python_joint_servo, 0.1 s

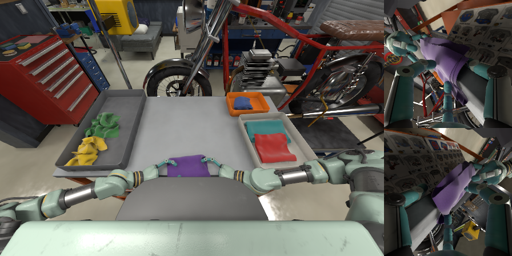R joints 55 53 -118 127 131 24 -100, 303 -53 883, 29 83 -47, 15 44 88, 89, tips 0 -52 147, 46 26 147, -45 26 146. L joints 12 57 -63 126 53 -20 -10, 304 82 881, 31 -82 -47, -17 44 -88, 59, tips 0 44 147, 30 -18 146, -30 -17 146. Torso joints 460. Base. Head 0 52. Camera 98 1 1489, 61 0 -79, 0 -100 0
right.servo_j([0.958, 0.924, -2.061, 2.219, 2.293, 0.417, -1.738])
right.gripper.move(0.089)
right.move_thumb(0.000, -0.052, 0.147)
right.move_index(0.046, 0.026, 0.147)
right.move_middle(-0.045, 0.026, 0.146)
left.servo_j([0.207, 1.002, -1.096, 2.207, 0.932, -0.343, -0.172])
left.gripper.move(0.059)
left.move_thumb(0.000, 0.044, 0.147)
left.move_index(0.030, -0.018, 0.146)
left.move_middle(-0.030, -0.017, 0.146)
torso.move(0.460)
base.move(0.000, 0.000, 0.000)
head.move(0.000, 0.907)

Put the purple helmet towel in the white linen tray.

right.servo_j([0.994, 0.908, -2.085, 2.236, 2.323, 0.445, -1.758])
right.move_index(0.045, 0.026, 0.147)
left.servo_j([0.211, 0.992, -1.073, 2.229, 0.928, -0.385, -0.138])
left.gripper.move(0.046)
left.move_thumb(0.000, 0.038, 0.146)
left.move_index(0.030, -0.017, 0.146)
head.move(-0.001, 0.907)
